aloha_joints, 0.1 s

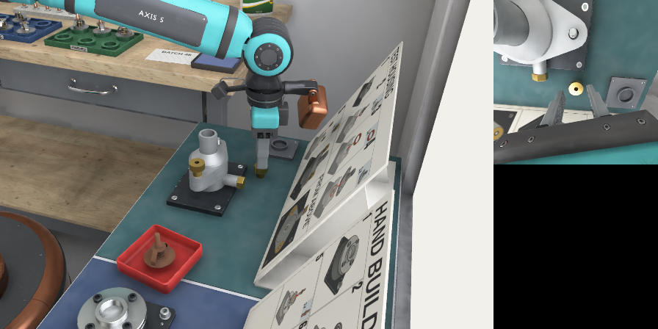R joints -30 15 92 0 72 0, 701 373 51, 0 0 -100, -50 87 0, 40. Camera 1038 -321 569, -39 72 -57, 87 49 3
[-0.527, 0.268, 1.610, 0.000, 1.259, 0.001, 0.36]

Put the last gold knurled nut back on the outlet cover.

[-0.526, 0.276, 1.633, 0.000, 1.228, 0.001, 0.36]
